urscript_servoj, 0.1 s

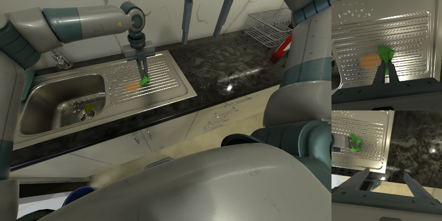R joints 106 53 -72 108 -70 115 -118, 516 -312 246, 0 0 -100, 0 -100 0, 128. L joints 99 5 -96 83 -81 85 -102, 606 -78 46, 1 0 -100, 1 -100 0, 12. Torso joints 631. Camera 120 -25 461, 49 -18 -85, -34 -94 0
servoj([1.8457, 0.9178, -1.2554, 1.8889, -1.2180, 2.0092, -2.0636]) # right
rq_move(0) # right
servoj([1.7254, 0.0890, -1.6832, 1.4553, -1.4151, 1.4861, -1.7801]) # left
rq_move(232) # left
set_torso([0.631])

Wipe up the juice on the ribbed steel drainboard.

servoj([1.8452, 0.9185, -1.2555, 1.8890, -1.2187, 2.0093, -2.0646]) # right
servoj([1.6958, 0.1340, -1.7051, 1.5223, -1.4448, 1.4598, -1.7602]) # left
rq_move(243) # left
